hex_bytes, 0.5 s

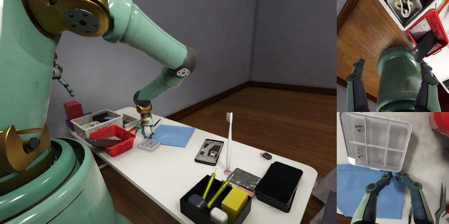R -103 371 684, 6 100 -2, -94 6 34, 0, tips 0 -4 98, 0 7 98. L -399 151 632, 0 100 0, 100 0 0, 83, tips 0 50 96, 0 -49 97. Camera 383, -2 35 93, 100 6 0

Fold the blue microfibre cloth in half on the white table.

67B6B06BF7277F34F6FEC8008008008008008008027FC802800800800000800800800800800800
